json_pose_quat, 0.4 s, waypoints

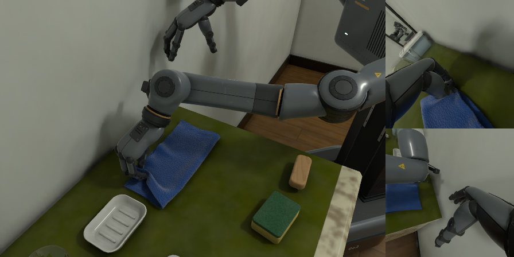R 601 -80 912, 0 0 -100, 100 0 0, 96, tips 17 -13 122, 29 106 124, 6 107 125, -18 107 121. L 797 142 746, 0 1 -100, -89 -46 0, 0, tips 16 -38 124, 24 -51 125, 6 -52 126, -13 -48 121. Camera 784 658 1320, -18 -72 -67, -97 25 -1
{"right": {"position": [0.601, -0.080, 0.912], "rotation": [0.001, -0.707, -0.707, 0.000], "gripper": 0.096, "thumb": [0.017, -0.013, 0.122], "index": [0.029, 0.106, 0.124], "middle": [0.006, 0.107, 0.125], "ring": [-0.018, 0.107, 0.121]}, "left": {"position": [0.797, 0.142, 0.746], "rotation": [0.003, -0.855, 0.519, 0.001], "gripper": 0.000, "thumb": [0.016, -0.038, 0.124], "index": [0.024, -0.051, 0.125], "middle": [0.006, -0.052, 0.126], "ring": [-0.013, -0.048, 0.121]}}

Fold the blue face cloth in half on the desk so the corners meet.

{"left": {"position": [0.798, 0.148, 0.769], "rotation": [0.003, -0.864, 0.503, 0.001], "thumb": [0.023, -0.080, 0.101], "index": [0.022, -0.028, 0.112], "middle": [0.006, -0.035, 0.117]}}
